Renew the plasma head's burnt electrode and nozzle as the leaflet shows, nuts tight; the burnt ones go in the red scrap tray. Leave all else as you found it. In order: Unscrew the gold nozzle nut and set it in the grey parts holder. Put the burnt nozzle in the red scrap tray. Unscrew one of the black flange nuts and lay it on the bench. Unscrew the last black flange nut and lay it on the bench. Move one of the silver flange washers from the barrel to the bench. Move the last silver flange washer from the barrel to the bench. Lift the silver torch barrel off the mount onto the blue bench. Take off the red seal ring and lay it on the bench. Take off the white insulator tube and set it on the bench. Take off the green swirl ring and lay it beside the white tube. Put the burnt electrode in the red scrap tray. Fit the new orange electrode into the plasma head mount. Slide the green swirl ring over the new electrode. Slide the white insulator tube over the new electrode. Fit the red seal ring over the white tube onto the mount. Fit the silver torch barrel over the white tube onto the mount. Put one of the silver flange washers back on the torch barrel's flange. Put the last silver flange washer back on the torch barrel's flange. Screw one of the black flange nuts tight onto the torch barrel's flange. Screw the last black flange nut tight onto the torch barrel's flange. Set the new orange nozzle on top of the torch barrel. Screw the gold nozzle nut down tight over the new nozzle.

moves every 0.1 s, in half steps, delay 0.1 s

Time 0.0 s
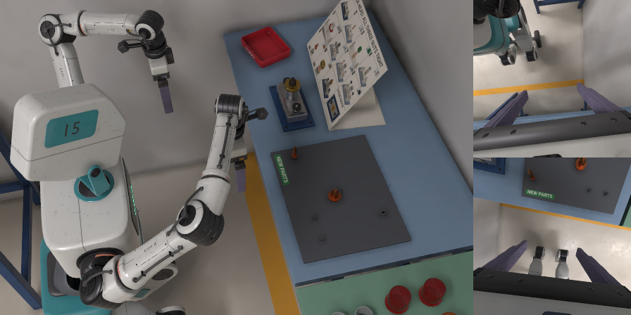C554 R488820464500600500525500403128e472765392 L435807526500600500475500597128e365757545

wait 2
L500500503
L499498507500498497500
L500498513497494495500
L500496516496494492500e482512506
L501496521498492490500e478514505
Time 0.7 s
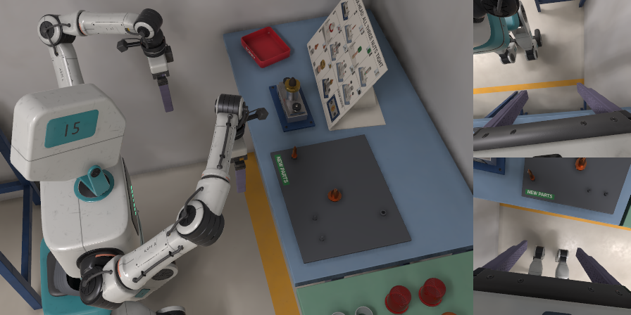C554 R488820464500600500525500403128e472765392 L435807528502600499473502596128e363758546

L501496524496492489500e478520508
L501496527495490488500e476526511
L500496531493488486500e474528513
L501498534493488486500e472534516
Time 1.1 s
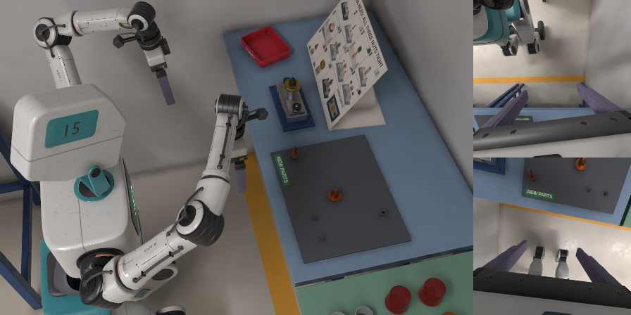C554 R488820464500600500525500403128e472765392 L435806532509599496469506595128e358763548

L502500535491490485500e473538517
L504502537491490482500e475546518
L505502538491488482500e478548518
L509506536490488484500e482550519
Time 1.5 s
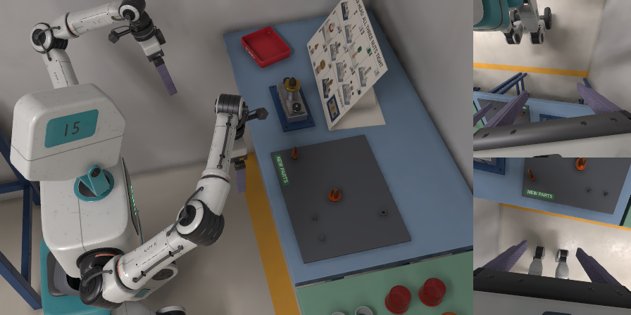C554 R488820464500600500525500403128e472765392 L436806541523597490461518590128e352772552

L513508534488490483500e488554521
L517510532488492483500e492560522
L521512528488494483500e501558521
L528514523490496484500e508560522
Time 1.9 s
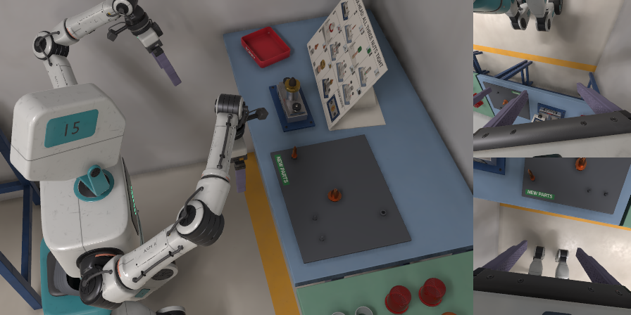C554 R488820464500600500525500403128e472765392 L438807548537591484458532585128e349784557

L536512519490498484500e518556522
L543512514490498484500e526552522
L549510506491500485500e533554522
L554506497494504485500e546544522
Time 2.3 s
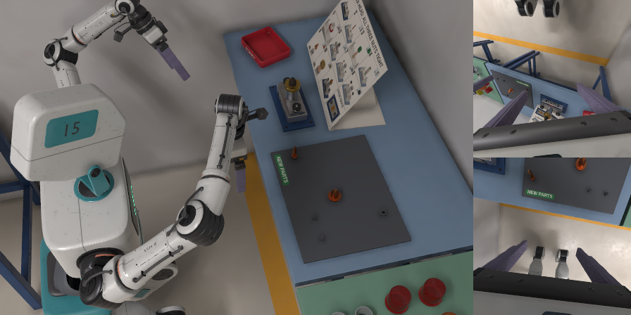C554 R488820464500600500525500403128e472765392 L446810553549584477461544581128e352797562

L560500493497506487500e552536519
L565494486499506489500
L567490478502508488500e562522512
Re500496500 L568486473505508488500e559506510
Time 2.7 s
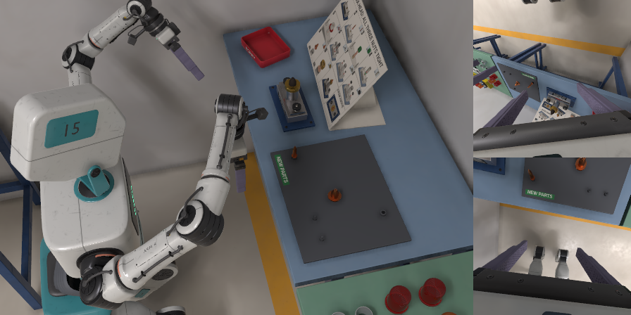C554 R488820464500600500525500403128e472765392 L459810551556578473469550581128e364806566

Re499498502 L568480468505508491500e559494507
L568478458505506494500e568482502
L561484451503504503500e565474499
L549494450498498512500e566464495
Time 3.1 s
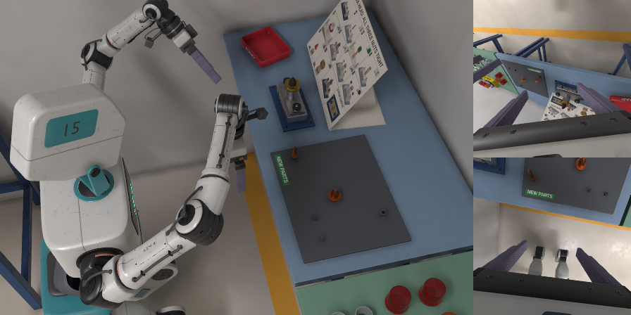C554 R488820464500600500525500403128e472765392 L474806544559576472477549584128e378805568

L539504449495492519500e562460491
L526514452493486528500e554458487
L513520459491482534500e550452484
L504522467494476536500e541452482
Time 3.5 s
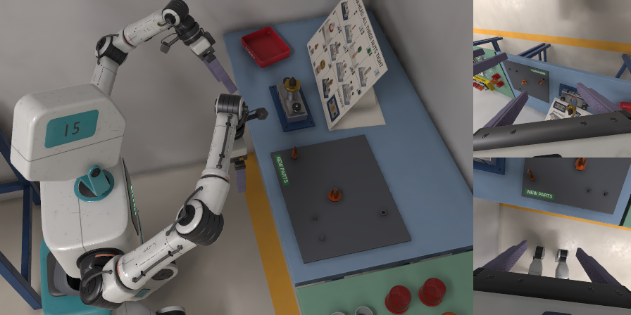C554 R488820464500600500525500403128e472765392 L483807533548583472465547581128e392797566

L499522476496472536500e534454481
L494520482499470536500e531452478
L490514490501468534500e525450476
L488508498504466529500e519454477
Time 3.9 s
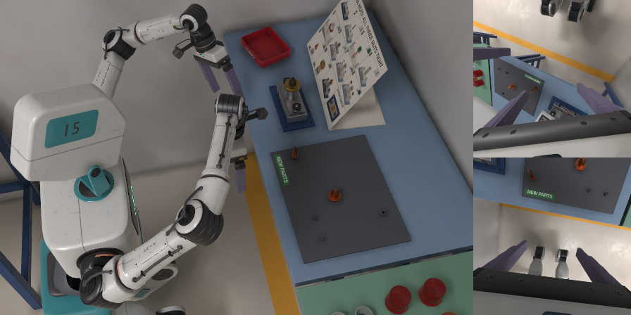C554 R488819464500600500525500403128e472765392 L483812527529593477438537569128e401786562

L488502505507466526500e515456476
L485500509508466522500e509456476
L486496511508466519500e506458477
L487492513509468518500e506462477
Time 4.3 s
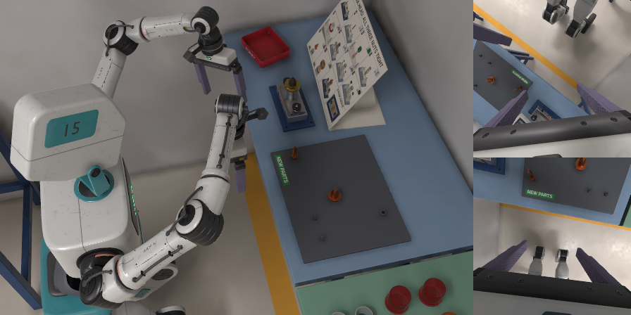C554 R488820464500600500525500403128e472765392 L481813528515598485418521553128e404776557

L489492514510472513500e505466478
L487492513508474512500e501470480
L489490514508476509500e500474482
L490490512508480506500e500478484
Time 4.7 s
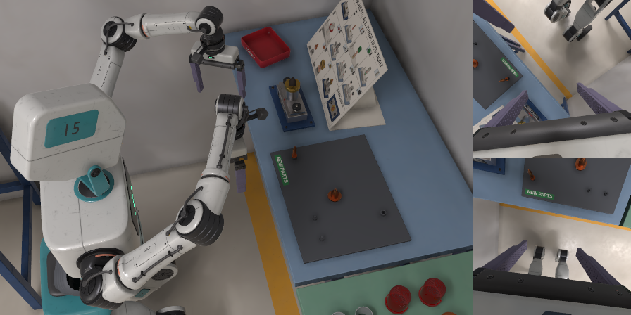C554 R488820464500600500525500403128e472765392 L477811531505600494405506531128e405768552

L491490511506484505500e499484489
L494492508505488504500e499488492
L496496505503492503500e499492494
hold
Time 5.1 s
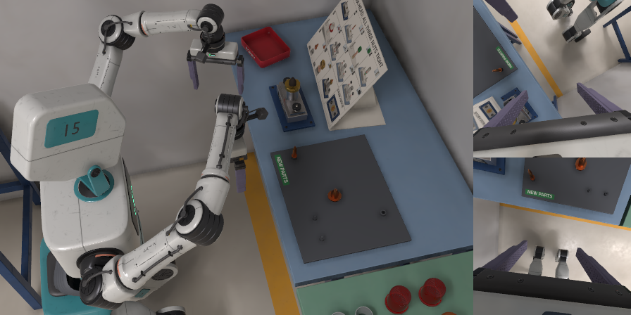C554 R488819464500600500525500403128e472765392 L475809533501600499402501518128e405764549

L499500502
hold
L500500500500500500500
hold
B502500500
B510500502
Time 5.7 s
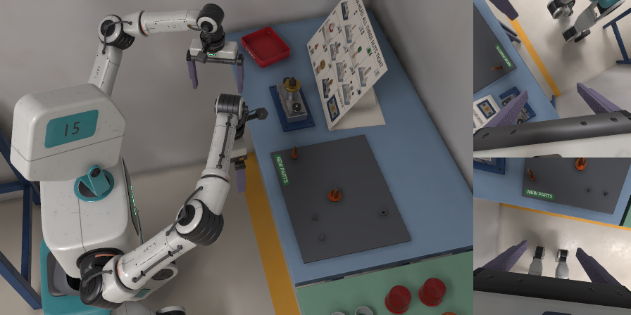C554 R488820464500600500525500403128e472765392 L475809534500600500401500517128e405764549

B522500504
B534500506
B545500507
B554501509
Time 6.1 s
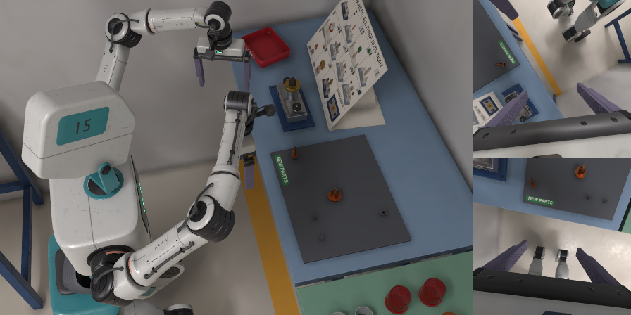C554 R494819467500600500526500403128e480765395 L480809536500600500401500516128e412764551

B559501510
B562501511
B563500511
B561500510
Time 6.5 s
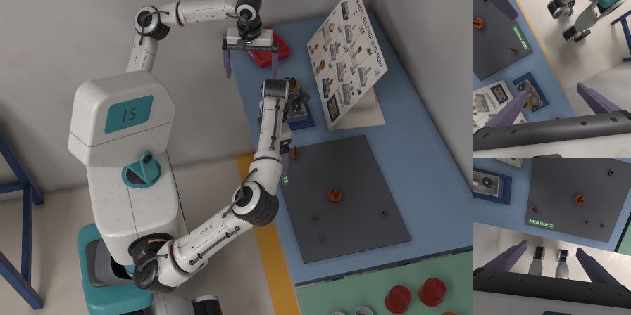C554 R516820476500600500528500404128e506765405 L500809545500600500401500513128e432764559

B555500509
B547501508
B537501507
B526500505
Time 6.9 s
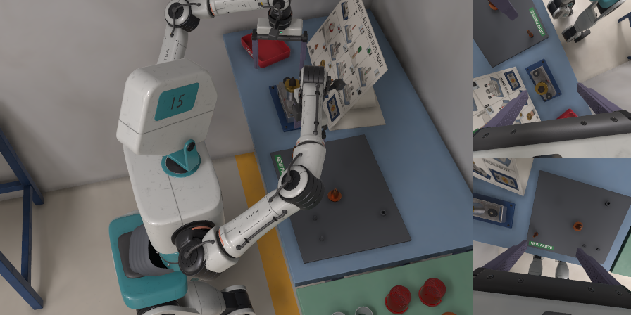C554 R542820488500600500531500405128e530765415 L524809556500600500400500510128e453764566

B514500502
hold
hold
hold
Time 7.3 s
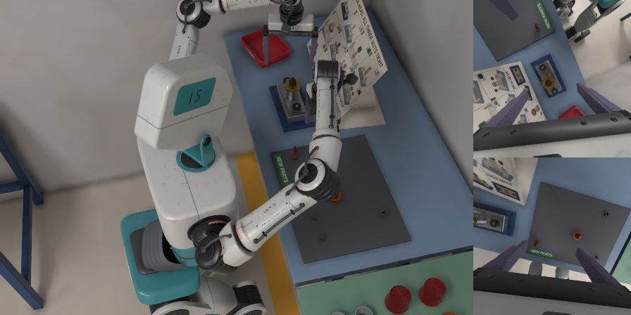C554 R549820491500600500532500405128e538765418 L530809559500600500400500509128e459764569

hold
hold
hold
R499500458 L513514503500502500460
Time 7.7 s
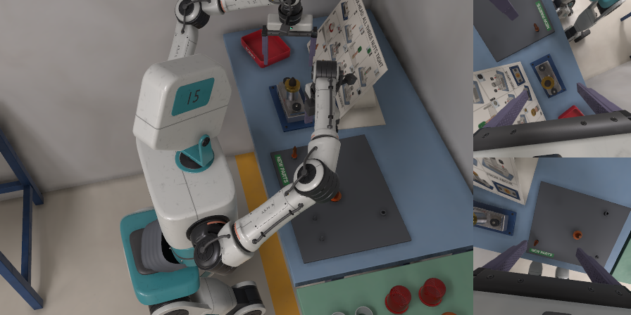C554 R548820491500600500532500405128e537765418 L530809559500600500400500509128e458764569

R499500416 L528530507500506500460
R500500396e515492393 L530540504500506500460
R498500392e508496393 L525542505500506500500
R496498391e502502393 L512532505500504500460
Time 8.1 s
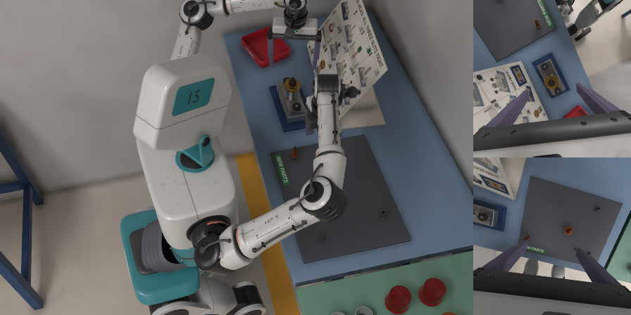C554 R548820480500600501532500405128e540764402 L533813560500600500401500512124e462766569

R496500391e497508397 L506516502501500498472
R496500388e491514397 L502506501501500498500
R496500388e484518399
R497500389e480524401
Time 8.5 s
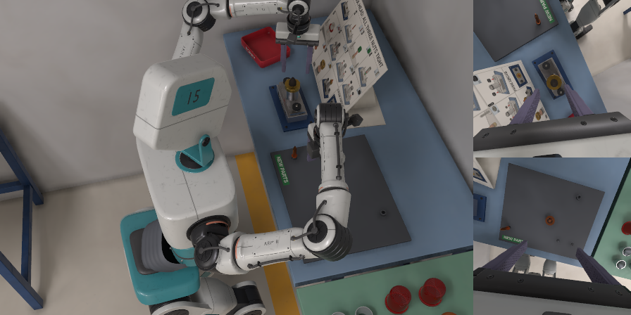C554 R548820453501600501532501405128e540765379 L536819561500600500401500514064e463767570

R497500389e475530404
R497500389e469534408
R497500389e466538412
R496500391e461542419
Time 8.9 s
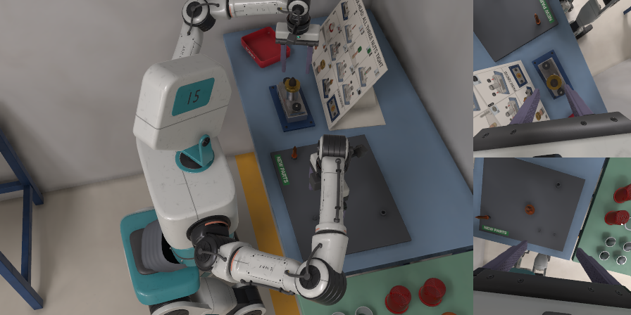C554 R547820429501600501532501405128e534772357 L536819561500600500401500514064e463767570

R497500397e459542427
R498500411
R499500432
R498500462 L500500500
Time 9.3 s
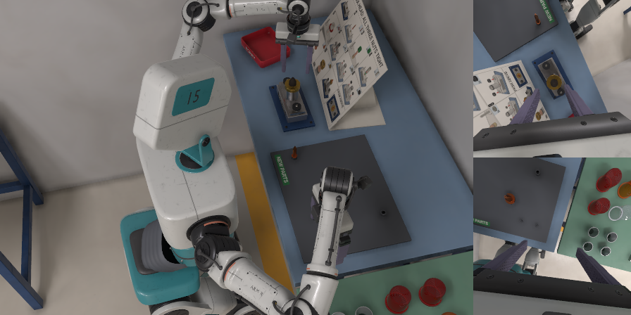C554 R547820410500600501532501405128e526781341 L536819561500600500401500514064e463767570

hold
hold
hold
L497524497500494500500
